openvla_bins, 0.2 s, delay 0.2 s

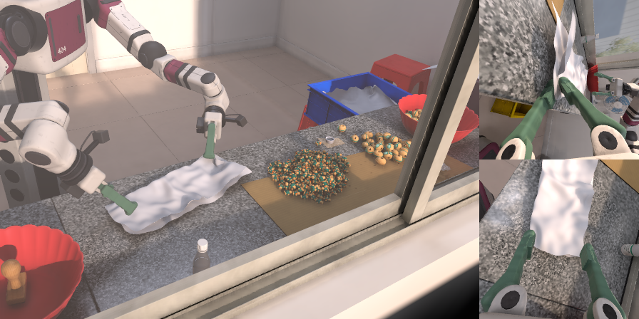R -260 81 946, 42 51 75, 70 34 -63, 79. L -82 -9 1197, -6 82 -57, 6 -57 -82, 1. Camera 1433, 8 -83 -56

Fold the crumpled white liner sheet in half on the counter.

131 130 131 130 128 128 144 128 128 128 128 128 128 2
